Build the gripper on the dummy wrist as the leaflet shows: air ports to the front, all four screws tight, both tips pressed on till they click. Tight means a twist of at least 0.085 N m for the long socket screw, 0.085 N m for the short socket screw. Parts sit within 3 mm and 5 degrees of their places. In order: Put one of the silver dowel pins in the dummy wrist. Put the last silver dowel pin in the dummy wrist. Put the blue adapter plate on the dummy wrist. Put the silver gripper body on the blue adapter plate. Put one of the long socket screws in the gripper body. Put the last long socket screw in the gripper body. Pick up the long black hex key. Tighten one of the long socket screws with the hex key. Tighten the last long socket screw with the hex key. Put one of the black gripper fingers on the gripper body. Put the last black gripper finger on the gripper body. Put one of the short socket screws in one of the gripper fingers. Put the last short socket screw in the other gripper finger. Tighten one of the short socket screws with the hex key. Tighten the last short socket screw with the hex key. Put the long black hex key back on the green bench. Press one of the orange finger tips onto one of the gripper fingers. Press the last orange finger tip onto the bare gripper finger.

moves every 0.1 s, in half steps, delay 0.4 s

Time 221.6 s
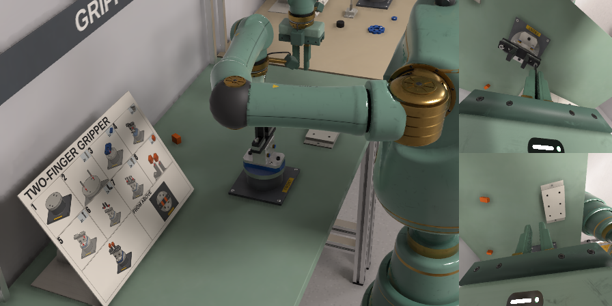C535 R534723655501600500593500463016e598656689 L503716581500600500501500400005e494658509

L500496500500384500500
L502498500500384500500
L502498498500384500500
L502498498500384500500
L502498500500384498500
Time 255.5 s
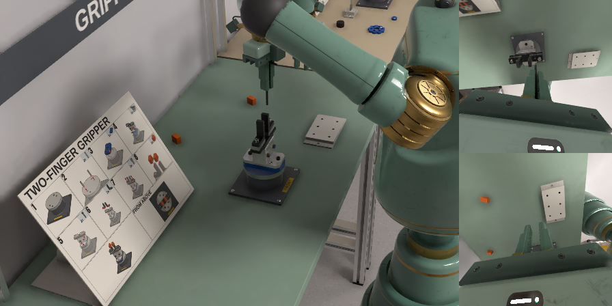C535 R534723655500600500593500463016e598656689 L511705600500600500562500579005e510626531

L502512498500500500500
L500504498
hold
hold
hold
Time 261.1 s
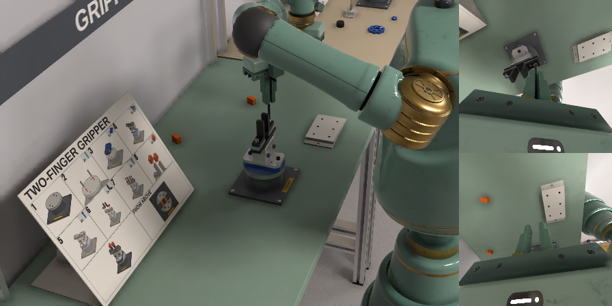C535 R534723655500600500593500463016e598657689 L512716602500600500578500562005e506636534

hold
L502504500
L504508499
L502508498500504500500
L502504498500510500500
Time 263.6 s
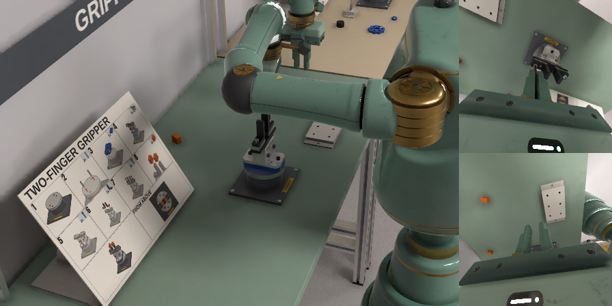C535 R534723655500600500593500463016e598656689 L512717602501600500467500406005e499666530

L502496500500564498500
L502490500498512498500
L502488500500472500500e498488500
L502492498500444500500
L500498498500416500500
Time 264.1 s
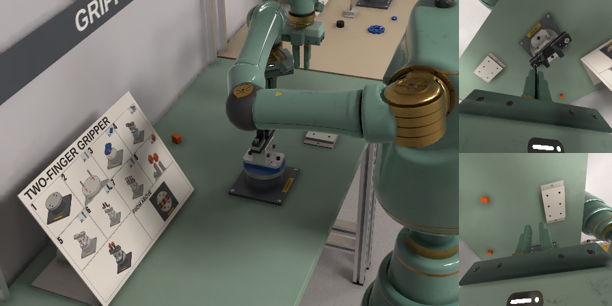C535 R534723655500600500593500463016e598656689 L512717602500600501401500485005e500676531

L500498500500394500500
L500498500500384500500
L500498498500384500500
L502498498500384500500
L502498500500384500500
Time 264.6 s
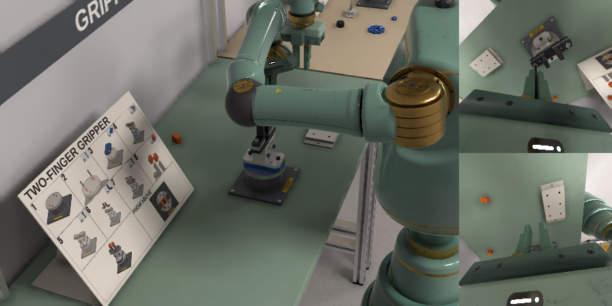C535 R534723655500600500593500463016e598656689 L512716602501600500411501454005e500672531

L500498500500384500500
L500498500500384498500
L502498500500382498500
L502498500500382500500
L502498498500384500500
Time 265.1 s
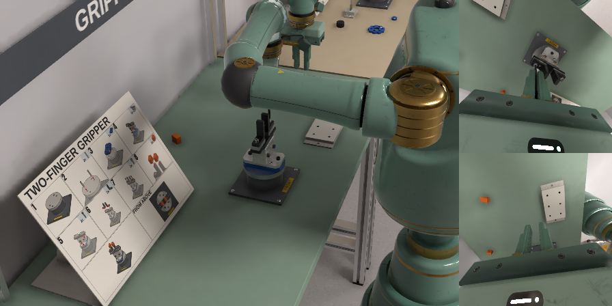C535 R534723655500600500593500463016e598656689 L512716602500600500501500400005e499660530

L502498498500384500500
L500498500500384500500
L502498500500384498500
L502498500500384498500
L502498500500384500500
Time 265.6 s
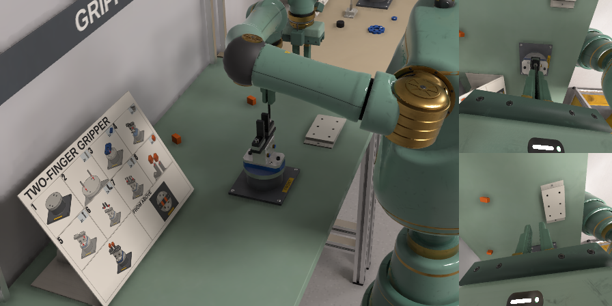C535 R534723655500600500593500463016e598656689 L512716602500600500590500457005e501649531

L502498498500384500500
L500498498500392500500
L500498500500434500500
L500498500500476500500
hold
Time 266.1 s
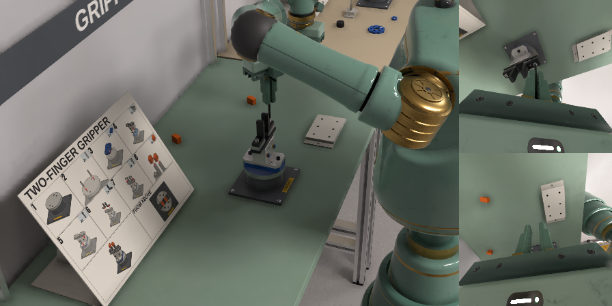C535 R534723655500600500593500463016e598656689 L512716602500600500579500562005e505637534

hold
L502504500
L502508500500502498500
L502508500500506498500
L500504500500512500500
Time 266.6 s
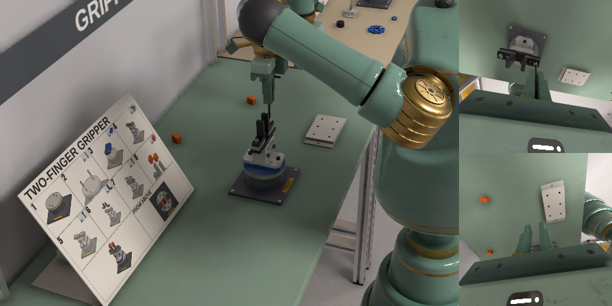C535 R534723655500600500593500463016e598656689 L512716602500600500536500593005e508632535

L500506500500530500500
L500506500500556500500
L500506500502586500500
L500506500502606500500e480538489
L500506498502616500500
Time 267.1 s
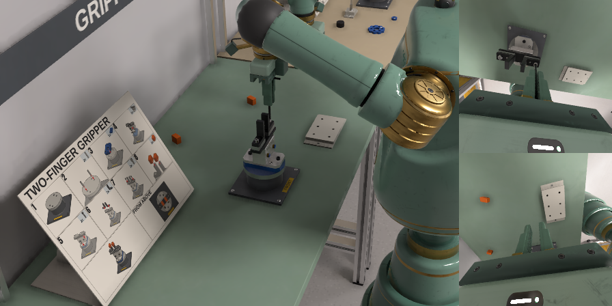C535 R534723655500600500593500463016e598656689 L512717602501600500541500591005e508633535

L502504500500618500500
L502504500500618500500
L502504500500618498500
L502504500502620498500
L502504500502620498500
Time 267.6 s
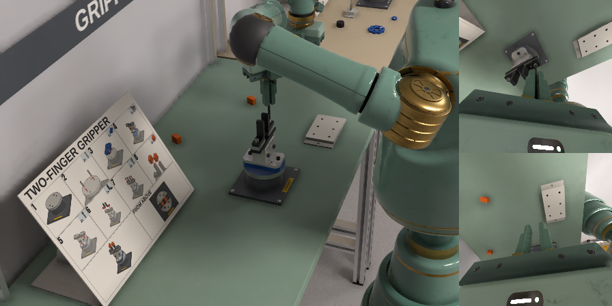C535 R534723655500600500593500463016e598657689 L512717602501600500594499533005e503642533

L502504500502618500500
L502504500502618500500
L502504500500618498500
L502504500500618498500
L502504500502620500500
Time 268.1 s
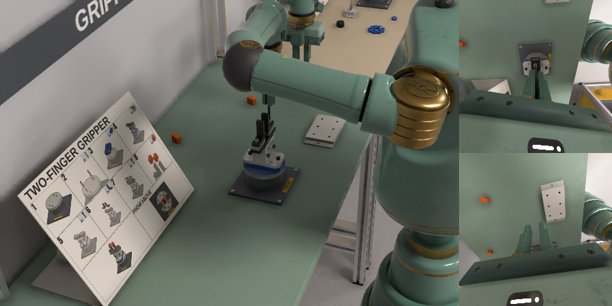C535 R534723655500600500593500463016e598656689 L512717602501600500571500429005e500654531

L502504500502620500500
L502504500500618500500
L502504500500618498500
L502504500500618498500
L502504500502610498500
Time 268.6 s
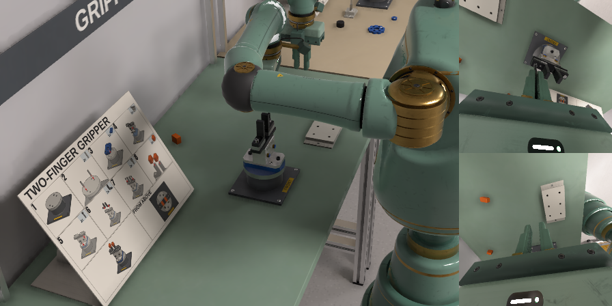C535 R534723655500600500593500463016e598656689 L512717602500600500468500405005e499665530

L502500498502566500500
L500494500500514500500
L500492500500472498500
L502494500500444500500
L502496498500416500500
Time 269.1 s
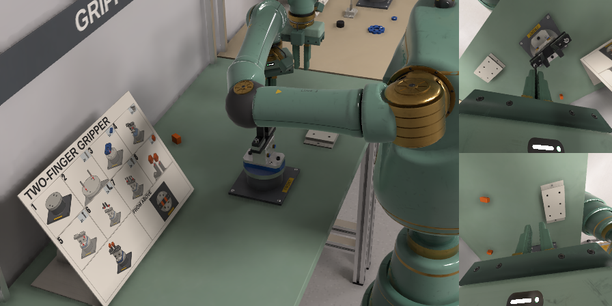C535 R534723655500600500593500463016e598656689 L512717602501600500401501485005e500675532

L500498498500394500500
L500498500500386500500e495464497
L500498500500384500500
L502498498500384498500
L502496498500384498500
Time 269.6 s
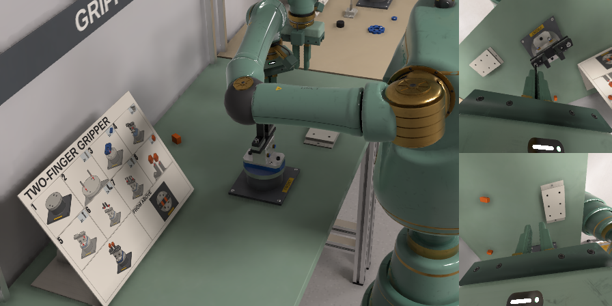C535 R534723655500600500593500463016e598656689 L512716602501600500411501454005e499671531

L500498500498384500500
L500498500498384500500
L502498500500384500500
L502498500500382500500
L502498498500384498500
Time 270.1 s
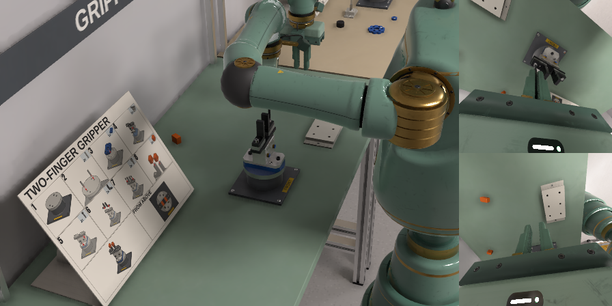C535 R534723655500600500593500463016e598657689 L512716602501600500501500400005e499660530

L500498498500384498500
L502498500498384500500
L502498500498384500500
L502498500500384500500
L502498500500384500500
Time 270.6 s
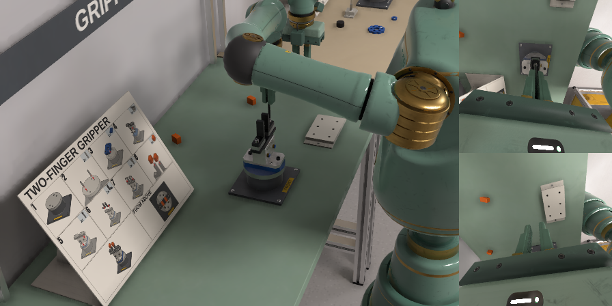C535 R534723655500600500593500463016e598657689 L512716602501600500590499456005e501648531

L500498498500384500500
L500498500500392500500
L502498500500434500500e509484503
L500498500500476500500
L500500498
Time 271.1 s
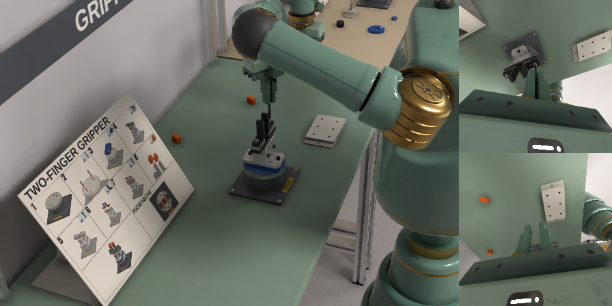C535 R534723655500600500593500463016e598657689 L512716602501600500579500561005e506637534

hold
hold
hold
L502504500
L502510500
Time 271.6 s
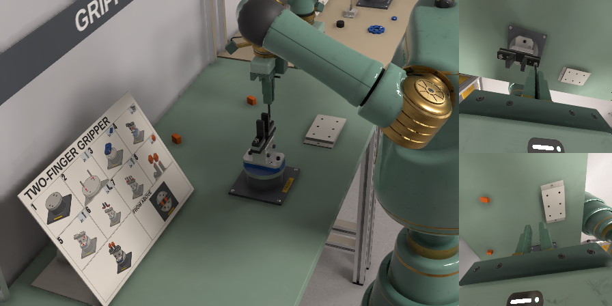C535 R534723655500600500593500463016e598656689 L512716602501600500537500593005e508633535

L500510500500502500500
L500506500500510500500
L502504498500532500500
L502500498500556500500
L502500498500584498500
L502500498500606498500
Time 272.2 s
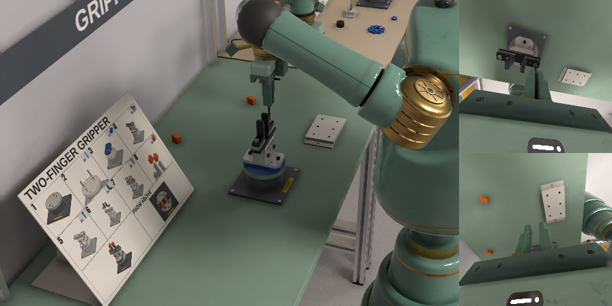C535 R534723655500600500593500463016e598656689 L512717602501600500538500593005e508633535

L502500500500614498500
L502500500500616500500
L502502498502618500500
L502502498502618498500
L502502500500616498500
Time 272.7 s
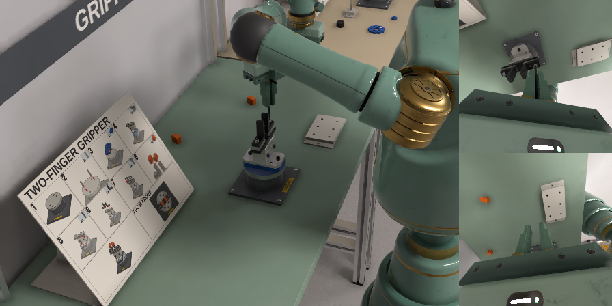C535 R534723655500600500593500463016e598656689 L512718602501600500585500552005e504641533

L502502500500616500500
L502500500500618500500
L502500498500618500500
L502502498502616498500
L502502498502616498500
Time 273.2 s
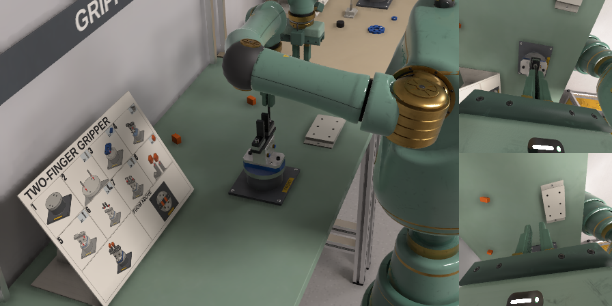C535 R534723655500600500593500463016e598656689 L512718602501600500584499447005e500653531

L502502500500616500500
L502502500500616500500
L502502500500618500500
L502502498500618500500
L502502498500616500500
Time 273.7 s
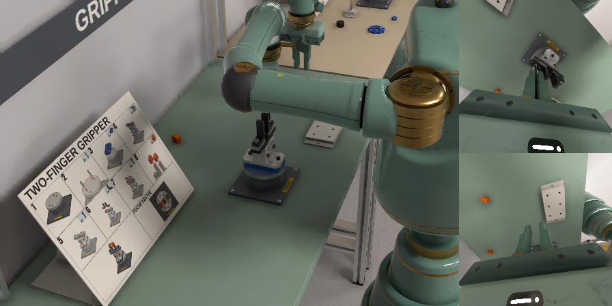C535 R534723655500600500593500463016e598656689 L511718602501600500489501401005e499665530

L502500498500608498500
L502496498500564498500
L502490498500512500500
L502490498500472500500e498488500
L502492498500444500500e496480501
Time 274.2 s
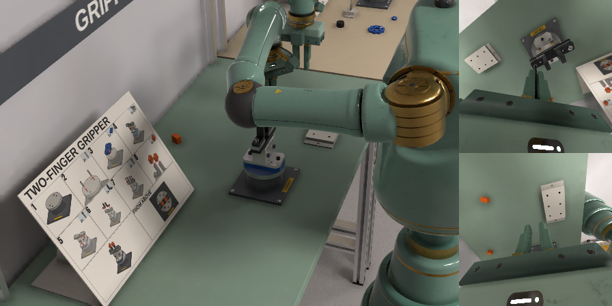C535 R534723655500600500593500463016e598656689 L512718602500600500406500466005e500675531

L500496500500414500500e496474499
L500498500498394500500
L500498500500386500500
L502498500500384500500
L502498498500384500500
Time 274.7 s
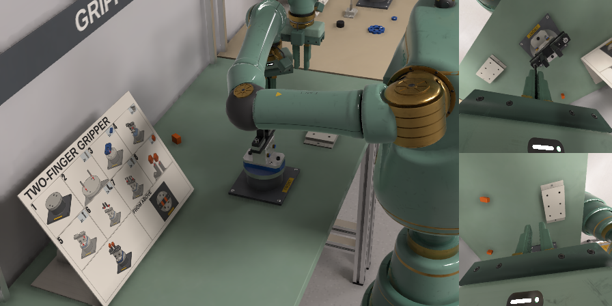C535 R534723655500600500593500463016e598657689 L512716602501600500404501472005e500675531

L500498500500384500500
L500498500500382498500
L502498500500384498500
L502498498498384500500
L502498500498384500500
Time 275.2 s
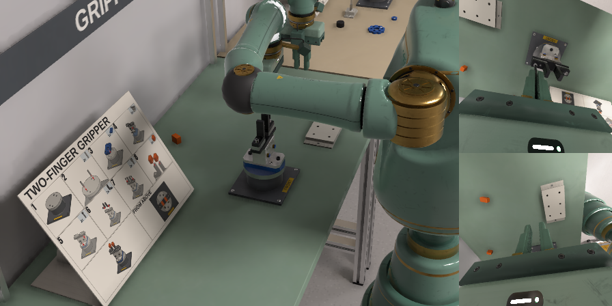C535 R534723655500600500593500463016e598656689 L512716602500600500478500402005e499664530

L500498500500384500500
L500498498500384500500
L502498498500382500500
L502498500500384500500
L502498500500384500500
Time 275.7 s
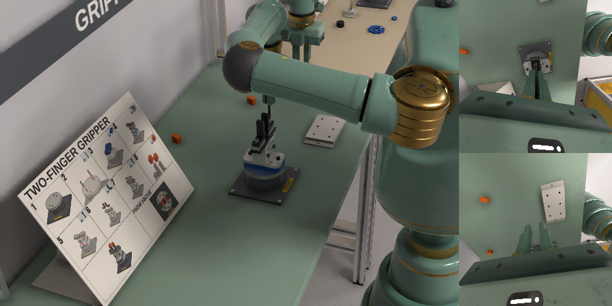C535 R534723655500600500593500463016e598656689 L512716602501600500578499438005e500652531

L502498500500384498500
L502498500500384498500
L500498500498392500500e527456516
L500498500498434500500
L500498500500476500500
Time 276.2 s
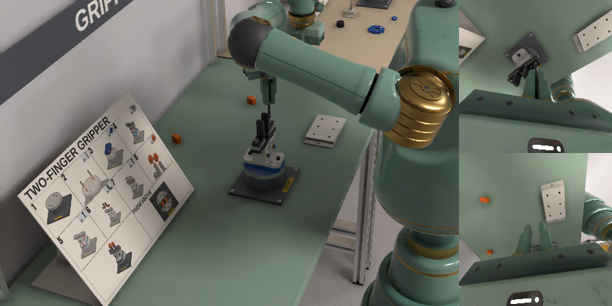C535 R534723655500600500593500463016e598656689 L512716602500600500590500543005e504641533

hold
hold
hold
hold
L502504500
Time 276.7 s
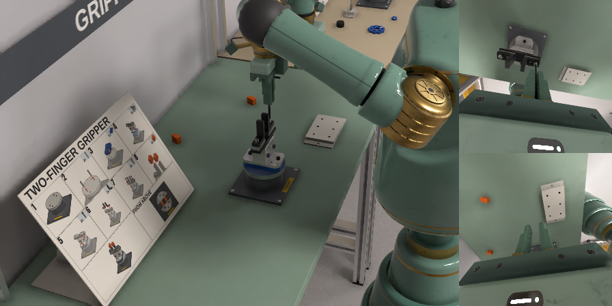C535 R534723655500600500593500463016e598656689 L512716602501600499537500593005e508633536

L502508498502500502500
L500508498502504502500
L500504498500510500500
L502502500498530500500
L502500500500556500500
L502500498500584500500
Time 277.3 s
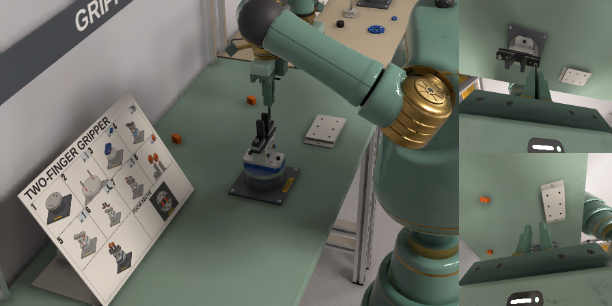C535 R534723655500600500593500463016e598656689 L512717602501600500537500593005e508633535

L500500498500606500500
L500500498500616500500
L500500498500616500500
L500500498500616500500
L500500500500616500500
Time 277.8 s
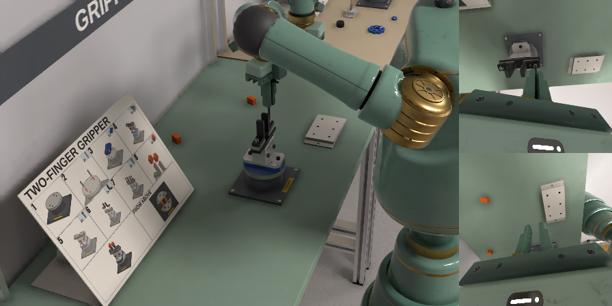C535 R534723655500600500593500463016e598656689 L512718602500600500572500569005e505638534

L502500500500616500500
L502500500500616502500
L502500498500618500500
L500500498500618500500
L500502498500616500500
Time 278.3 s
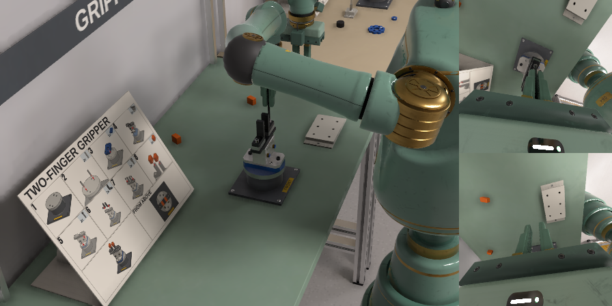C535 R534723655500600500593500463016e598656689 L512718602501600500594499466005e500650531

L500502498500616500500
L502502498500618502500
L502502500500618502500
L500502500500616500500
L500502498500616500500
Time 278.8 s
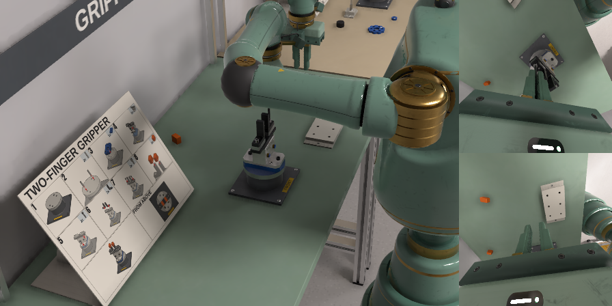C535 R534723655500600500593500463016e598656689 L512718602501600500512500401005e499662530

L500500498500618500500
L500500498498608502500
L502496498500562502500
L500490498500512500500
L500490498500472500500
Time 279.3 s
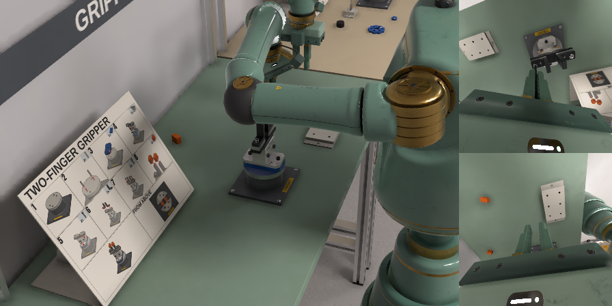C535 R534723655500600500593500463016e598656689 L512718602501600501416501446005e499673530

L502494500498444500500
L502496500500416500500
L502496500500394500500
L502498500500384500500
L500498500500384500500
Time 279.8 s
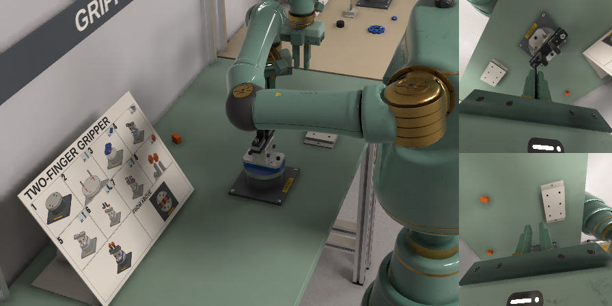C535 R534723655500600500593500463016e598656689 L511717602500600501401500484005e500675531

L500498500500384500500
L502498498502384498500
L502498498502384500500
L502498498500382500500
L502498500500382498500
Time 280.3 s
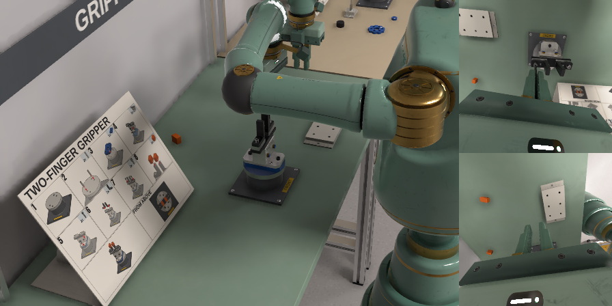C535 R534723655500600500593500463016e598656689 L511716602500600500458500409005e499664530

L502498502500384498500
L500498500500384500500
L500498498500384500500
L502498498500384498500
L502498500500384498500
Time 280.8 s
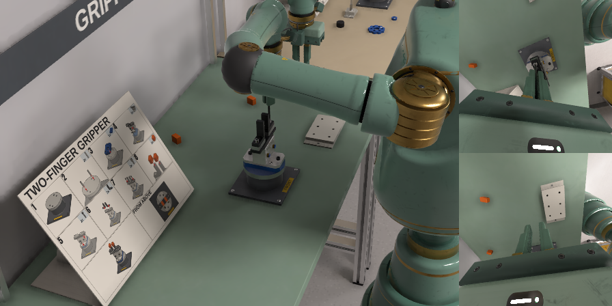C535 R534723655500600500593500463016e598656689 L512716602500600500563500422005e500652530

L502498500500384500500
L502498500500384500500
L502498500500384500500
L500498500500394500500
L500498500500432500500
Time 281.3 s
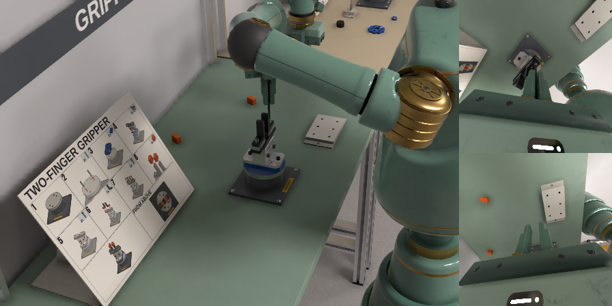C535 R534723655500600500593500463016e598656689 L512716602501600500598499522005e503641532

hold
L500498498500496500500
hold
hold
L502500500
